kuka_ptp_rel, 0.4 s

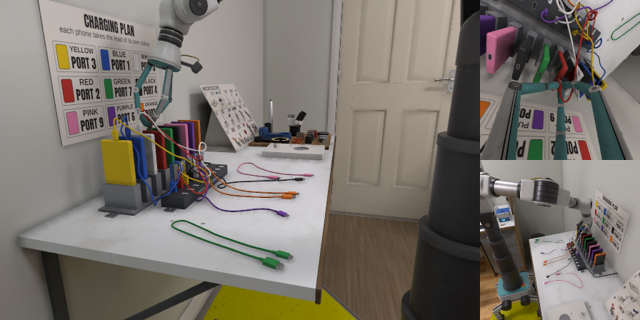R joints 90 35 -121 89 88 -39 -32, 681 -129 183, 22 26 -94, 1 96 27, 0, tips 0 -8 193, 3 4 199, -3 4 199. Torso joints 520. Base. Camera 214 562 286, 30 -92 -25, -95 -30 -2

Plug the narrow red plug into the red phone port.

PTP_REL {A1 0.48, A2 -1.27, A3 -0.60, A4 -0.11, A5 -1.38, A6 -1.86, A7 4.21}
GRIP(67.9)
